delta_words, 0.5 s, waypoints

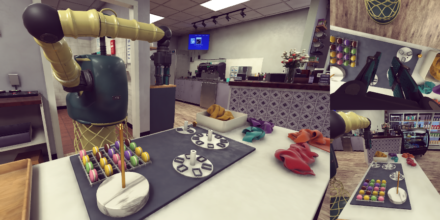R -13 58 867, 0 100 1, 84 -1 54, 30. Camera 1180, 1 24 97, 100 -2 0

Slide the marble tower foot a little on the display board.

R left 44 down 24 near 193 cw 9
